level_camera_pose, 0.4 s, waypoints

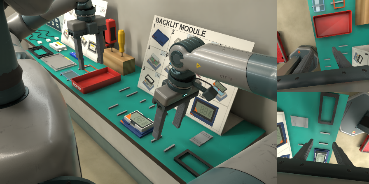R 78 487 616, -13 98 17, -78 1 -63, 72. L -181 403 908, 0 100 0, 78 0 63, 70. Camera 550, -1 50 86, 100 1 0
R520622404487598517422501437072 L455601477500600500578500563070

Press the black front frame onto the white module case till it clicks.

R537624383491599511423500437072
